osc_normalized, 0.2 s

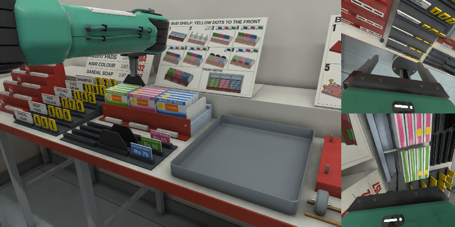R 747 -128 987, -13 4 -99, -96 23 14, 3. L 557 250 1101, 0 0 -100, 0 -100 0, 110. Base. Camera -194 -627 1226, 87 32 -38, 33 -94 -5

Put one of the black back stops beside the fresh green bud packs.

[-0.013, 0.005, -0.127, 0.000, -0.011, 0.001, 1.00, 0.000, 0.000, 0.000, 0.000, 0.000, 0.000, -1.00, 0.000, 0.000, 0.000]
